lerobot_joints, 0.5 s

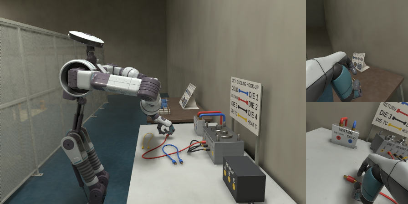R joints 98 24 -119 115 31 -74 131, 589 46 25, 5 20 -98, 96 -27 0, 10, tips 24 36 133, 26 80 135, 9 54 93. L joints 142 87 -140 136 18 -95 124, 559 525 312, 50 25 -83, -30 -84 -44, 9, tips 24 -37 133, 26 -79 135, 9 -54 93. Torso joints 539. Base. Camera 500 -1683 619, 0 98 -19, 100 0 -3
{"right_j1.pos": 98.0, "right_j2.pos": 24.3, "right_j3.pos": -119.4, "right_j4.pos": 115.3, "right_j5.pos": 30.6, "right_j6.pos": -74.3, "right_j7.pos": 131.5, "right_grip.pos": 9, "right_thumb_x.pos": 24.3, "right_thumb_y.pos": 36.5, "right_thumb_z.pos": 133.2, "right_index_x.pos": 26.0, "right_index_y.pos": 79.9, "right_index_z.pos": 135.4, "right_middle_x.pos": 8.8, "right_middle_y.pos": 54.5, "right_middle_z.pos": 93.0, "left_j1.pos": 141.9, "left_j2.pos": 87.0, "left_j3.pos": -139.7, "left_j4.pos": 136.4, "left_j5.pos": 17.6, "left_j6.pos": -95.1, "left_j7.pos": 124.5, "left_grip.pos": 7, "left_thumb_x.pos": 24.0, "left_thumb_y.pos": -37.4, "left_thumb_z.pos": 133.4, "left_index_x.pos": 26.1, "left_index_y.pos": -79.0, "left_index_z.pos": 135.3, "left_middle_x.pos": 8.7, "left_middle_y.pos": -54.0, "left_middle_z.pos": 92.6, "t1.pos": 539.3, "forward.pos": 0.0, "left.pos": 0.0, "turn_left.pos": 0.0}

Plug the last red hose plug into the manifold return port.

{"right_j1.pos": 96.1, "right_j2.pos": 23.1, "right_j3.pos": -120.1, "right_j4.pos": 113.3, "right_j5.pos": 29.2, "right_j6.pos": -74.6, "right_j7.pos": 133.4, "right_grip.pos": 9, "right_thumb_x.pos": 24.4, "right_thumb_y.pos": 36.4, "right_thumb_z.pos": 133.2, "right_index_x.pos": 26.4, "right_index_y.pos": 79.2, "right_index_z.pos": 134.8, "right_middle_x.pos": 8.8, "right_middle_y.pos": 54.5, "right_middle_z.pos": 93.2, "left_j1.pos": 142.1, "left_j2.pos": 87.2, "left_j3.pos": -139.5, "left_j4.pos": 136.5, "left_j5.pos": 17.6, "left_j6.pos": -95.1, "left_j7.pos": 124.3, "left_grip.pos": 8, "left_thumb_x.pos": 23.9, "left_thumb_y.pos": -36.8, "left_thumb_z.pos": 133.7, "left_index_x.pos": 25.5, "left_index_y.pos": -79.2, "left_index_z.pos": 135.0, "left_middle_x.pos": 8.7, "left_middle_y.pos": -54.1, "left_middle_z.pos": 92.7, "t1.pos": 538.6, "forward.pos": 0.0, "left.pos": 0.0, "turn_left.pos": 0.0}
